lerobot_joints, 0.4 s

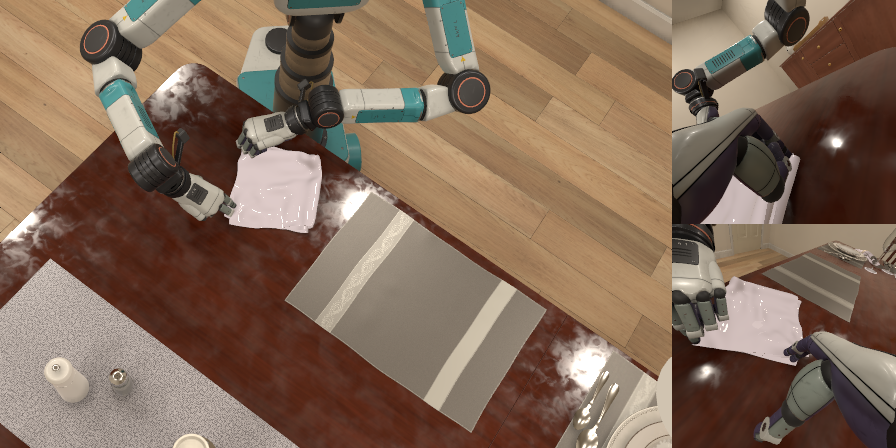R joints 32 55 -21 95 88 -88 -28, 452 -302 28, -38 4 -93, 57 80 -19, 93, tips 15 -10 122, 24 103 119, 6 104 123, -9 31 78, -19 32 71. L joints 57 19 -86 113 44 -38 9, 328 -202 9, 3 -35 -94, -8 93 -35, 0, tips 21 -45 80, 18 -50 119, 6 -36 87, -9 -32 78, -20 -32 71. Torso joints 320. Camera 1191 -333 1557, -38 18 -91, 17 98 12
{"right_j1.pos": 31.6, "right_j2.pos": 54.8, "right_j3.pos": -21.5, "right_j4.pos": 95.3, "right_j5.pos": 87.9, "right_j6.pos": -87.8, "right_j7.pos": -27.5, "right_grip.pos": 100, "right_thumb_x.pos": 14.6, "right_thumb_y.pos": -10.3, "right_thumb_z.pos": 122.4, "right_index_x.pos": 24.1, "right_index_y.pos": 103.5, "right_index_z.pos": 119.1, "right_middle_x.pos": 6.5, "right_middle_y.pos": 104.4, "right_middle_z.pos": 122.6, "right_ring_x.pos": -8.6, "right_ring_y.pos": 31.3, "right_ring_z.pos": 78.3, "right_little_x.pos": -18.6, "right_little_y.pos": 32.2, "right_little_z.pos": 70.9, "left_j1.pos": 56.7, "left_j2.pos": 19.5, "left_j3.pos": -86.5, "left_j4.pos": 113.3, "left_j5.pos": 43.8, "left_j6.pos": -38.0, "left_j7.pos": 9.1, "left_grip.pos": 0, "left_thumb_x.pos": 21.3, "left_thumb_y.pos": -44.7, "left_thumb_z.pos": 80.0, "left_index_x.pos": 17.7, "left_index_y.pos": -49.9, "left_index_z.pos": 119.3, "left_middle_x.pos": 6.1, "left_middle_y.pos": -36.4, "left_middle_z.pos": 86.6, "left_ring_x.pos": -8.7, "left_ring_y.pos": -31.6, "left_ring_z.pos": 78.1, "left_little_x.pos": -19.7, "left_little_y.pos": -31.7, "left_little_z.pos": 71.3, "t1.pos": 320.1}

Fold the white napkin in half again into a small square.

{"right_j1.pos": 32.1, "right_j2.pos": 54.5, "right_j3.pos": -22.3, "right_j4.pos": 94.9, "right_j5.pos": 87.3, "right_j6.pos": -88.4, "right_j7.pos": -27.3, "right_grip.pos": 100, "right_thumb_x.pos": 14.7, "right_thumb_y.pos": -9.8, "right_thumb_z.pos": 122.3, "right_index_x.pos": 24.2, "right_index_y.pos": 103.7, "right_index_z.pos": 119.1, "right_middle_x.pos": 4.7, "right_middle_y.pos": 109.2, "right_middle_z.pos": 121.8, "right_ring_x.pos": -8.7, "right_ring_y.pos": 30.9, "right_ring_z.pos": 78.6, "right_little_x.pos": -17.6, "right_little_y.pos": 32.2, "right_little_z.pos": 71.1, "left_j1.pos": 55.3, "left_j2.pos": 20.2, "left_j3.pos": -86.4, "left_j4.pos": 115.2, "left_j5.pos": 41.9, "left_j6.pos": -39.1, "left_j7.pos": 10.2, "left_grip.pos": 0, "left_thumb_x.pos": 20.6, "left_thumb_y.pos": -45.1, "left_thumb_z.pos": 79.5, "left_index_x.pos": 17.8, "left_index_y.pos": -47.9, "left_index_z.pos": 119.0, "left_middle_x.pos": 6.6, "left_middle_y.pos": -36.6, "left_middle_z.pos": 87.5, "left_ring_x.pos": -8.3, "left_ring_y.pos": -31.5, "left_ring_z.pos": 78.3, "left_little_x.pos": -19.7, "left_little_y.pos": -31.7, "left_little_z.pos": 71.2, "t1.pos": 319.7}
